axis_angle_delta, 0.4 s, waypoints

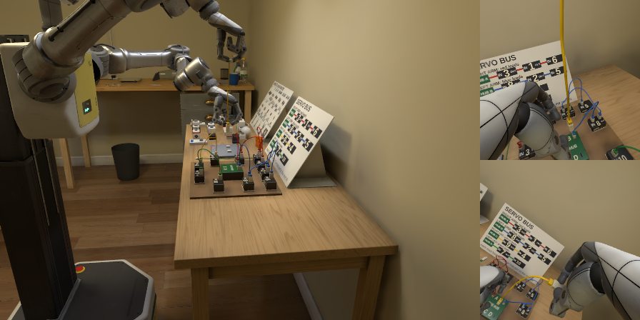R 595 -53 1204, 0 0 -100, 100 1 0, 0, tips 18 40 121, 19 63 123, 7 49 68, -11 46 60. L 590 40 974, -5 -40 -92, -100 0 5, 15, tips 16 -28 122, 18 -73 124, 7 -47 80, -11 -43 71. Base. Camera 488 -1171 1285, 12 93 -35, 99 -12 1

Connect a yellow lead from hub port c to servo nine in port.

right position: 0.0 0.0 0.0; rotation: 0.75 -0.04 0.66 0.2; gripper: 0.0; thumb: 0.5 1.8 -0.8; index: 0.3 -1.6 -0.9; middle: 0.0 0.0 0.0; ring: 0.0 0.0 0.0
left position: 0.0 -1.2 -0.6; rotation: 0.65 0.76 0.00 0.7; gripper: 1.6; thumb: 0.0 0.0 0.0; index: 0.0 0.1 0.0; middle: -0.1 0.0 -0.1; ring: 0.0 0.0 -0.1
base: 0.0 0.0 0.0
